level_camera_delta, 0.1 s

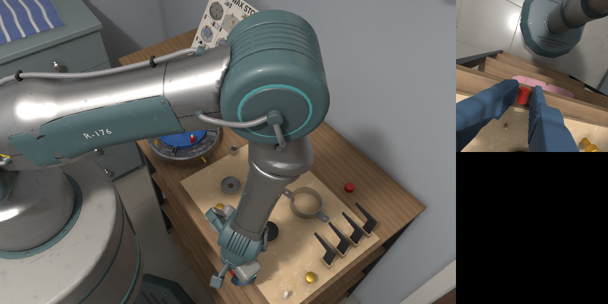R 1 867 324, -10 99 13, -62 -16 77, 21. Camera 893, 0 78 62, 100 1 0

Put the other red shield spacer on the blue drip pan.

R501506500499500499500
